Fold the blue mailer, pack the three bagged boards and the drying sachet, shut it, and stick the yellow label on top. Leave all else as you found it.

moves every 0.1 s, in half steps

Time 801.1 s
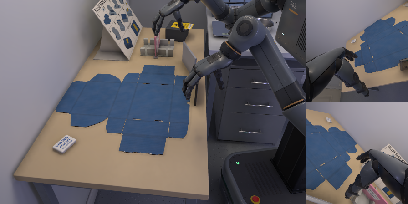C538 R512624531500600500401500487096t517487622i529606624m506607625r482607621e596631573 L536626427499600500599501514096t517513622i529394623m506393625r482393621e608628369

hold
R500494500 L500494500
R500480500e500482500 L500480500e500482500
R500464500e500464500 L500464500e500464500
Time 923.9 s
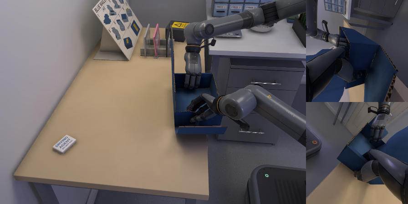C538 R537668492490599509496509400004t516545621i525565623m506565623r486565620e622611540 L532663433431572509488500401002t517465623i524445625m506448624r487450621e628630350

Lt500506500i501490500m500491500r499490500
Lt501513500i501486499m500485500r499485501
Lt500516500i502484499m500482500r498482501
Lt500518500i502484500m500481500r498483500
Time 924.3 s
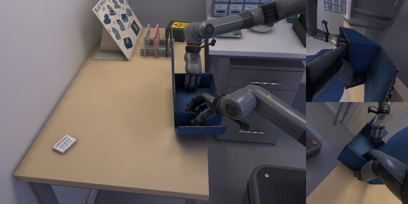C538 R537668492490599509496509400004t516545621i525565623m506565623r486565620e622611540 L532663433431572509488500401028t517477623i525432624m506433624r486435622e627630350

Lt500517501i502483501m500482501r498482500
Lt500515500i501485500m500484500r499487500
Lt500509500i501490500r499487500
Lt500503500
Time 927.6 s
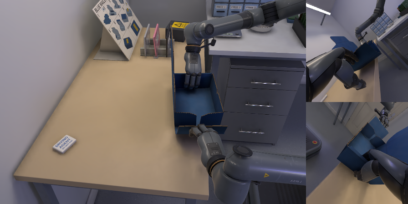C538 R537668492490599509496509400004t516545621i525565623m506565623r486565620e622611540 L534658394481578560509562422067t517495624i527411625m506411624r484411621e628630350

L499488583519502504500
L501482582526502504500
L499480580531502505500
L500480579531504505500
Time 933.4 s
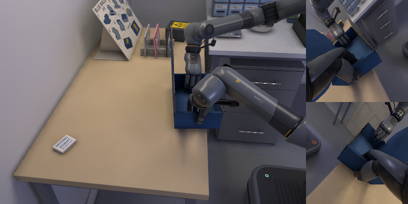C538 R537668492490599509496508400004t516545621i525565623m506566623r486565620e621611539 L535662429491600497498497400013t517466623i525437624m506437623r486436620e608623358

L493520493507500497500i499517494m500510497r500503499
L494516491522502496500
L494512488532502496500
L494510488537502497500
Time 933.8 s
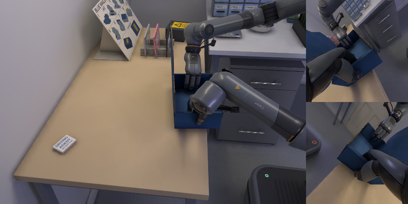C538 R537668492490599509496508400004t516545621i525565623m506566623r486565620e621611539 L535662428492599512496511401011t517464622i525437624m506437624r486437620e611624356

R502532504 L494506491537502497500
L495502494531502498500
L494498501524502500500t503478490i499516494m500510497r500502500
L496498502514502500500
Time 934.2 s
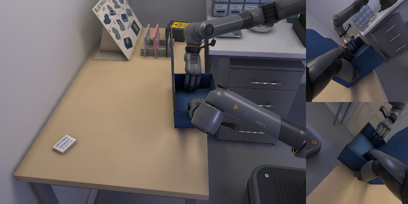C538 R537668492490599509496509400004t516545621i525565623m506565623r486565620e621611540 L535662427493594533495533406004t517460621i525440624m506439624r486437620e615627356

hold
L495502504i499517493m500510495r500504499
hold
hold
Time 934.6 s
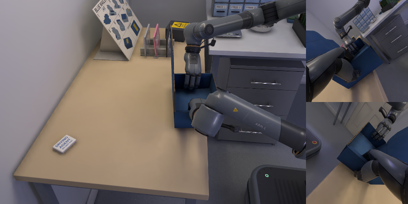C538 R537668492490599509496509400004t516545621i525565623m506565623r486565620e621611539 L535661427493593536494535407004t517460621i525440624m506440624r486438621e615627356

R503532507 L495504504496500499500
L495508507488498499500
L495512507481498499500
L495514507474498501500
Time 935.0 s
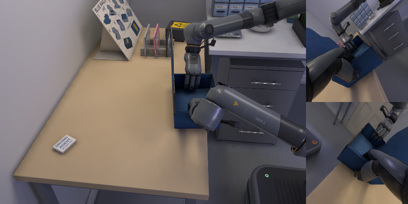C538 R537668492490599509497509400004t516545621i525565623m506565623r486565620e621611540 L535662428493596525495525403003t517461621i525441624m506441624r486439620e614626356

L496520509470498501500
L496526509468496499500
L495532507467496498500
L495538507467498498500t504475488i499514494m500507497r500503499
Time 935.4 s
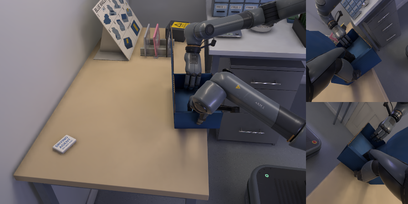C538 R537668492490599509496509400004t516545621i525565623m506566623r486565620e621611539 L535663428491600503497503400003t517461621i525442623m506442623r486440620e610624356

L495542504474498499500
L496542502482498497500
hold
L496534499495500497500
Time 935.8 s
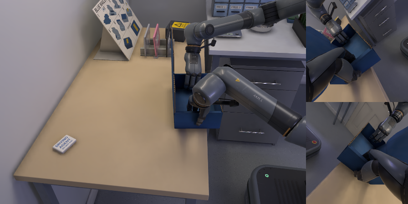C538 R537668492490599509496509400004t516545621i525565623m506566623r486565620e621611539 L535664428490599493498493400004t517462621i524443622m506442622r486441619e607622358

hold
hold
R501514506502500497500 L497514500
R504500508504502498500 L498498503500502497500
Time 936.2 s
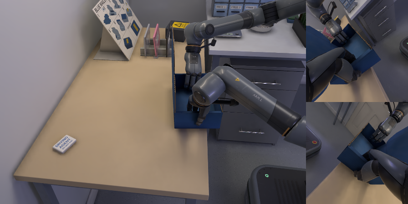C538 R537668492490599509496509400004t516545621i525565623m506566623r486566621e622611540 L535663429491599493498492400004t517462622i524443623m506442623r486441620e607622358

R522496514503508500500 L505494511501508498500
R546496515502514501500t504524488i499487496m500493498 L517496517500514500500
R560498516502518501500 L525496520500516500500
R557498516500516500500 L522496518502516501500
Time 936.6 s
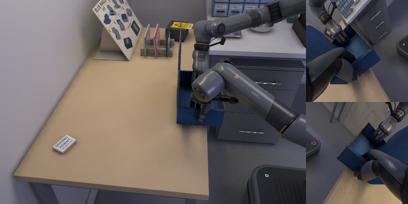C538 R547668496491599511486510402004t516545621i525566623m506566623r486566621e631613547 L538662433490599494488493401004t517462622i525442623m506442623r486441620e607622358

R533500509500510500500 L510500510500510500500
hold
hold
R500500500501500498500
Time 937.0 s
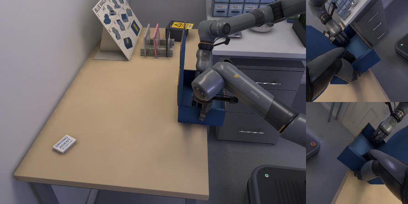C538 R549668496491599511483510402004t516545621i525566623m506566623r486566621e635613550 L539663433490599495485493401004t517462622i525442623m506441623r486441620e606622359

hold
hold
hold
R500502503 L500502500
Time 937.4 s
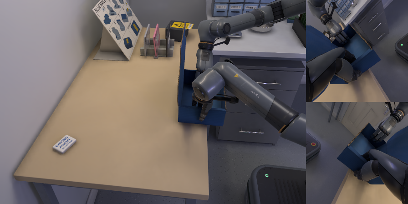C538 R549667496492599511483510402004t516546621i525566623m506566624r486566621e635613550 L539663433490599495485493401004t517462622i525442623m506441623r486441620e606622359

R501502506
hold
hold
hold
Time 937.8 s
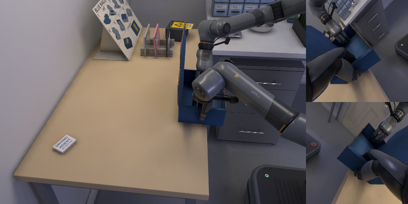C538 R549668496492599511483510402004t516546621i525566623m506566624r486566621e635613550 L539663433490599495485493401004t517462622i525442623m506441623r486441620e606622359

L500500497t504475488i499515494m500508497 B502500499
B511500499
B523500500
B535500500
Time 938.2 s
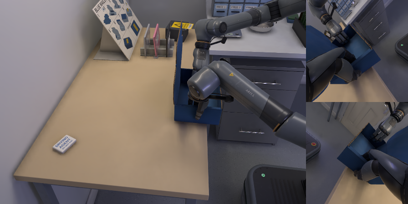C538 R543667498491599511483510402004t516546621i525566623m506566624r486566621e631613551 L533662435490599495485493401004t517462622i525442623m506441623r486441620e602622360

B545500500
B553500500
B558500500
B561500500
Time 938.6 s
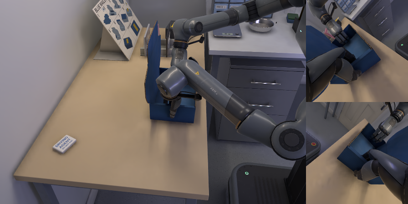C538 R519668501492599511483510402004t516546621i525566623m506566624r486566621e609613554 L509663438490599495485493401004t517462622i525442623m506441623r486441620e580622363

B561500500
B557500500
B551500500
B542500500
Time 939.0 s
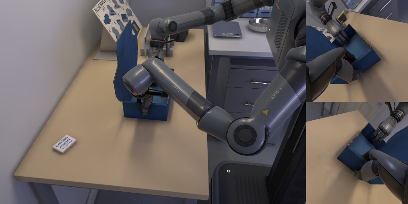C538 R495668505492599511483510402004t516546621i525566623m506566624r486566621e584613558 L485663442491599495485493401004t517462622i525442623m506441623r486441620e555622367

B532500500
B520500500
hold
hold
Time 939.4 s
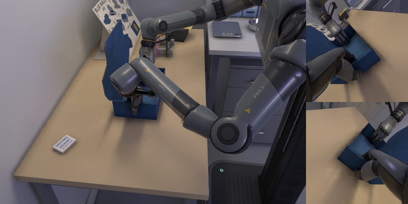C538 R488668507492599511483510402004t516546621i525566623m506566624r486566621e575613560 L478663444491599495485493401004t517462622i525442623m506441623r486441620e546622369

R506496499t504522488 L506496499t503477490 B500500500
R503502500500500500500t502511495i499493498m500496499r500498500 L503502500500500500500t501488496i499507498m500504499r500501500
R497508500t500499500i500501500m500500501r500501500 L497508500t500500499i500499500m500499500r500499500
R497510500m500501500 L497510500t500501500
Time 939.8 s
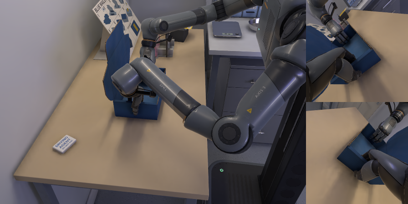C538 R489668506492599511483509402007t516544621i525567623m506567624r486567621e575613560 L478663444491599495485494401007t517464622i525441623m506440623r486440620e546622369

Rt500499500i500502500m500502500r500502500 Lt500501500i500498500m500498500r500498500
R502506501t500499500i500502500m500502499r500503500 L501506498t500501500i500498500m500498500r500497500
R500504500t500497500i500504501m500504500r500504500 L500502500t500502500i500497500m500497500r500496500
R500490500t500482501i501512501m500509500r499508500 L500486500t500511501i501489501m500489501r499491501
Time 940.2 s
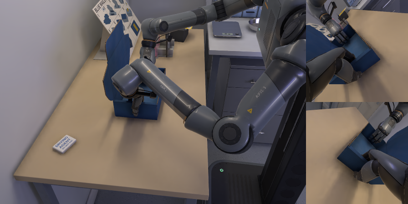C538 R489668507492599511483510402012t516541622i526569623m506571624r485571621e575613560 L479664443491599495485493401012t516466622i525437623m506437623r486436620e546622369

R502474501t500474502i502521501m500514501r499512500 L498468499t500517501i502482501m500485501r499489501
R502448501i501516501m500510501r499509500 L498446499t500521501i502480501m500482501r498482501
R502430501i500505500m500504500r500503500 L501432498t500521500i502481500m500483500r499485501
R500424503t501495500i500497500m500498500r500499500 L502430497503496500500t500515500i501488500m500487500r499486500
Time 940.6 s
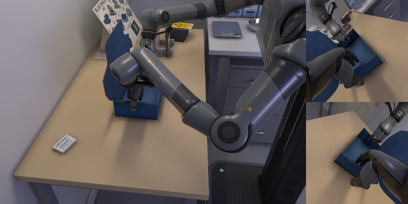C538 R489658507492599511483510402050t516518624i527587625m506582625r484580621e574610562 L479654443490599495485493401054t516487623i527416625m506418625r484419621e544620368

R500430503500502500500i499494500m500497500 L501438496504490501500t500509500i500495500r499492500
R504442505494512501500i500495500 L500454490507480500500
R506458509489520502500t500499500i500495500 L502470484513472499500
R508470513486528502500 L504478484516468499500
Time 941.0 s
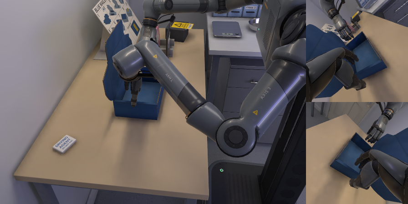C538 R489646508492599508475506403047t517516623i527580625m506579625r485579621e576607565 L479643441491600500499500400069t516496623i527411625m506411625r484411621e546619364

R508476513485532504500 L504480484516466499500
R508480516484534506500 L503480482514466500500
R508482516482534504500 L502480477513466499500
R510482520485534504500 L498482459507466500500
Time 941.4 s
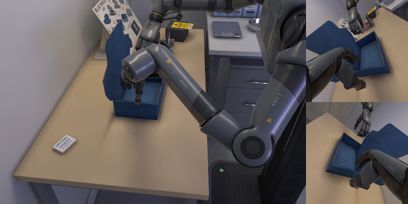C538 R491640511489599497449491414047t517515623i526578625m506579625r485579621e586608569 L479638436490599509527511404069t516496623i527411625m506411625r484411621e555623360

R511484525488534503500 L491484437502466501500
R517486542490534503500 L486484413496466502500
R522488558493536500500 L481484403493466503500e534494470
R525490567496538499500 L477486405490466503500e526492477
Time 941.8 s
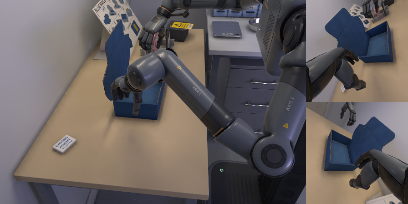C538 R495637522486599494428485432047t517515623i526578625m506579625r485579621e599607572 L476634417486599503551510415069t516496623i527411625m506411625r484411621e563622353

R526490570498538499500 L467488415489468502500
R526490570498538499500 L442492444492472501500
R525492572498538499500 L415496474492474501500
R525492575498536499500 L399498494492474501500
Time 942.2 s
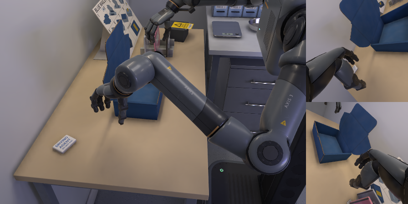C538 R501635537485599496412485456047t517515623i526578625m506579625r485579621e613604575 L461633406486599494568505427069t516496623i527411625m506411625r484411621e559619352

R528492577498536499500 L392500506493476503500
R535490584497536498500 L391500508493476503500
R544486590497536498500 L391498508492478504500
R547486593500534497500 L393498512492480504500
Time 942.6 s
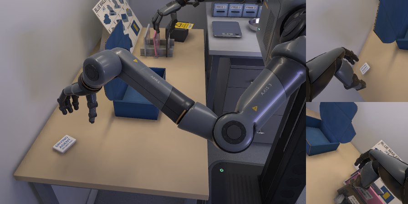C538 R509632556485599498403484481047t517515623i526578625m506579625r485579621e626602574 L438633407487598487580502440069t516496623i527411625m506411625r484411621e542614363

R544488593500532497500 L400504517495482504500
R537496588500530497500 L417526519497488505500
R526508577500528497500 L439552520498494503500
R507522549500518500500 L462580515
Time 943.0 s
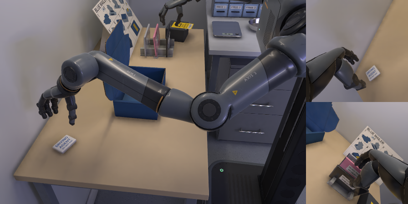C538 R516632573486599500401486501047t517515623i526578625m506579625r485579621e636602571 L423638410488598484584501447069t516496623i527411625m506411625r484411621e531609376

R493528524500508500500 L477594508
R490520507 L485586504
L489562505
L497532505
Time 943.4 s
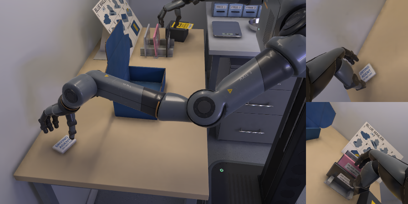C538 R515636576486599500401486505047t517515623i526578625m506579625r485579621e635604570 L418657411488598483584502446069t516496623i527411625m506411625r484411621e530611382

hold
hold
hold
L500502500
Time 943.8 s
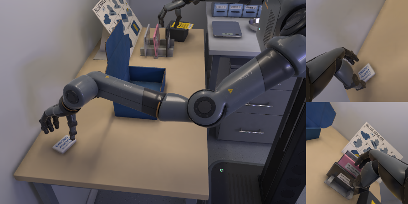C538 R515635576486599500401486504047t517515623i526578625m506579625r485579621e635604570 L419657411487598483584502446069t516496623i527411625m506411625r484411621e530611382

hold
L503500500
R500498497 L503498500
hold
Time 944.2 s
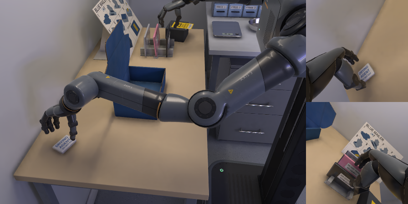C538 R515635575486599500401486504047t517515623i526578625m506579625r485579621e635604570 L419657411487598483584502446069t516496623i527411625m506411625r484411621e531612381

hold
hold
R500510500t500504500i500495500m500495500r500495500
R500524500
